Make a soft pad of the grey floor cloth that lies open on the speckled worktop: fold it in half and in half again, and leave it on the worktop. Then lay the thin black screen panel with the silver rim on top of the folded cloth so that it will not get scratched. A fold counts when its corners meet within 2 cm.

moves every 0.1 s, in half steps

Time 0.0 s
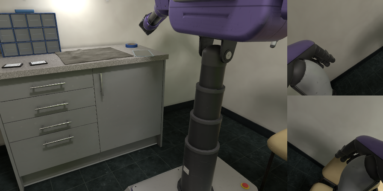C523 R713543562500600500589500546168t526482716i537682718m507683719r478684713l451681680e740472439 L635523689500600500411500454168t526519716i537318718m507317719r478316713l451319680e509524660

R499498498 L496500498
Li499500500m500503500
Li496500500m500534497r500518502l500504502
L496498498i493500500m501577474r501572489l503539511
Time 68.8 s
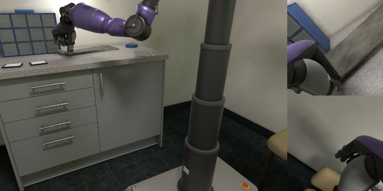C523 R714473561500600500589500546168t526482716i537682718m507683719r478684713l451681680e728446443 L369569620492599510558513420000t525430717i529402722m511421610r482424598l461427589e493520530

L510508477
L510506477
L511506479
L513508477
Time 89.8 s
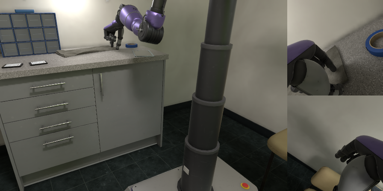C523 R714473561500600500589500546168t526482716i537682718m507683719r478684713l451681680e728446443 L444569691492599509566512426021t526438717i527360720m510424630r481430616l462431604e509527547

Lt500499500
Lt500499500
Lt500503500i499501500
Lt501495498i500509499m501500498r500499498l501500498
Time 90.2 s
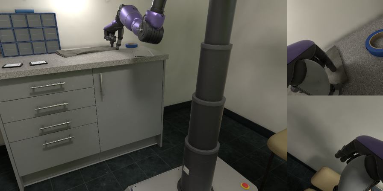C523 R714473561500600500589500546168t526482716i537682718m507683719r478684713l451681680e728446443 L444569691492599509566512426021t526439717i526360720m510424630r481430616l462431604e509527547

Lt500499500i500504500m501500500r500499500l501500500
Lt500500501i500505500m500500501
Li500504500r500500501
Lt500499500
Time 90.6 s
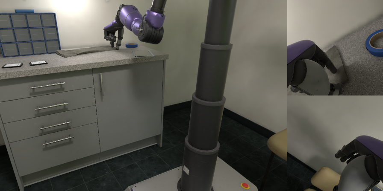C523 R714473561500600500589500546168t526482716i537682718m507683719r478684713l451681680e728446443 L444569691492599509566512426016t526438718i527368719m511424630r481430616l462431604e509527547

Lt500497500i500505500
Li499504500
Lt500498500i499504500
Lt500497500i500505500
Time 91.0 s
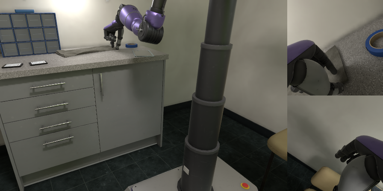C523 R714473561500600500589500546168t526482716i537682718m507683719r478684713l451681680e728446443 L444569691492599509566512426011t527435718i526372719m511424630r481430616l462431604e509527547

hold
Lt500497500i500505500
Lt499497500i499505500
Li499505500
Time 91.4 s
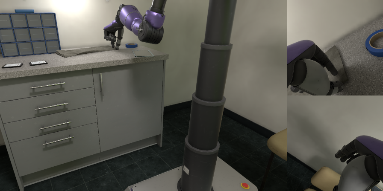C523 R714473561500600500589500546168t526482716i537682718m507683719r478684713l451681680e728446443 L444569691492599509566512426005t526431718i526377720m511424630r481430616l462431604e509527547

Lt500497500i500505500
Lt500497500i500506500
Li500506500
Li500506500
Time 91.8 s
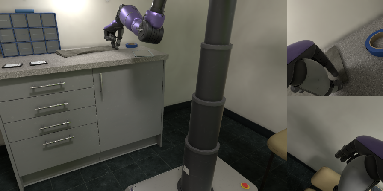C523 R714473561500600500589500546168t526482716i537682718m507683719r478684713l451681680e728446443 L444569691492599509566512426000t526428718i527382720m511424630r481430616l462431604e509527547

Lt500499500i500506500
Li500506500
Li501506500
Li501507500m499500500
